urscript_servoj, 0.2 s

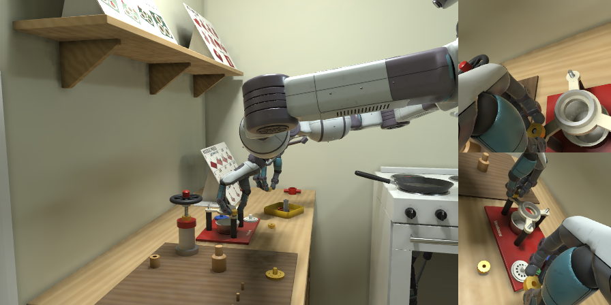R joints 73 66 -67 97 94 -50 -31, 685 -349 144, 0 0 -100, 61 79 0, 17, tips 21 39 153, 33 77 154, 8 75 154. L joints 98 12 -104 89 48 -91 118, 730 -79 114, 0 2 -100, -83 -56 -1, 18, tips 21 -38 152, 34 -76 154, 8 -77 154. Torso joints 524. Base. Camera 281 1089 457, 37 -92 -12, -93 -37 -1
servoj([1.2695, 1.1570, -1.1709, 1.6962, 1.6465, -0.8760, -0.5415]) # right
rq_move(219) # right
set_thumb([0.021, 0.039, 0.153]) # right
set_index([0.033, 0.077, 0.154]) # right
set_middle([0.008, 0.075, 0.154]) # right
servoj([1.7166, 0.2138, -1.8193, 1.5577, 0.8446, -1.5946, 2.0527]) # left
rq_move(217) # left
set_thumb([0.021, -0.038, 0.152]) # left
set_index([0.034, -0.076, 0.154]) # left
set_middle([0.008, -0.077, 0.154]) # left
set_torso([0.524])
set_base([0.000, 0.000, 0.0000])

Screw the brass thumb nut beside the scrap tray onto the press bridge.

servoj([1.2686, 1.1561, -1.1717, 1.6947, 1.6465, -0.8757, -0.5422]) # right
rq_move(250) # right
set_thumb([0.022, 0.051, 0.150]) # right
set_index([0.033, 0.069, 0.152]) # right
set_middle([0.009, 0.071, 0.152]) # right
servoj([1.7503, 0.3024, -1.8631, 1.6522, 0.7782, -1.3465, 1.7788]) # left
rq_move(249) # left
set_thumb([0.023, -0.050, 0.149]) # left
set_index([0.033, -0.069, 0.152]) # left
set_middle([0.008, -0.071, 0.152]) # left
set_base([0.000, 0.000, 0.0002])
